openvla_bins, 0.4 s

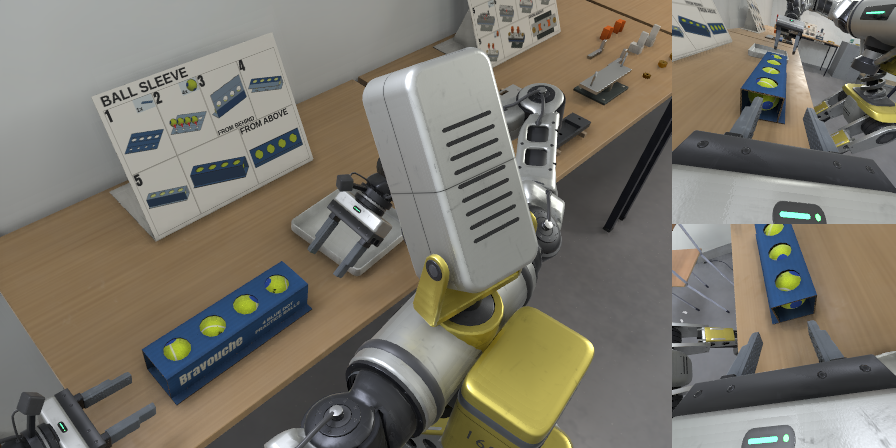R -15 64 1103, -60 79 10, -65 -56 51, 64. L -299 257 895, 71 -35 61, 69 54 -49, 58. Base. Camera 899, 6 -71 -70

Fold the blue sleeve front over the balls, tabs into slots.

130 101 127 128 128 128 209 120 119 108 128 128 128 204 128 128 128
